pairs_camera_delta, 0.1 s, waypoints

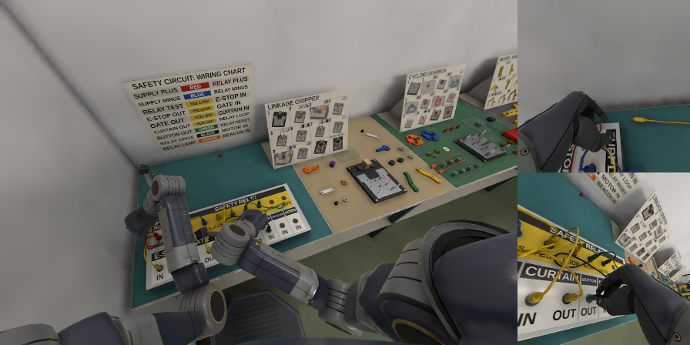R -15 199 637, 20 64 74, 18 -77 61, 0, tips 15 41 125, 24 57 126, 6 50 125, -10 41 64, -21 39 58. L -382 165 640, -22 38 90, 77 -50 40, 12, tips 15 -27 125, 15 -66 126, 6 -43 74, -10 -41 66, -21 -39 60. Base. Head -11 52. Camera 708, 0 -62 -78

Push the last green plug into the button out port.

R: position x=+1 y=+1 z=+1 rotation rx=+0.0 ry=+0.0 rz=+0.0 thumb thumb_x=+1 thumb_y=+7 thumb_z=-2 index index_x=-1 index_y=-4 index_z=-1 middle middle_x=+0 middle_y=-2 middle_z=-1 ring ring_x=+0 ring_y=+0 ring_z=-1 little little_x=+0 little_y=+0 little_z=+0 | L: position x=+0 y=+0 z=-1 rotation rx=-0.2 ry=+0.0 rz=+0.2 grip=+1 thumb thumb_x=+0 thumb_y=+0 thumb_z=+0 index index_x=+0 index_y=+0 index_z=+0 middle middle_x=+0 middle_y=+0 middle_z=+0 ring ring_x=+0 ring_y=+0 ring_z=+0 little little_x=+0 little_y=+0 little_z=+0 | base forward=+0 left=+0 turn_left=+0.0 | head pan=+0.1 tilt=+0.0
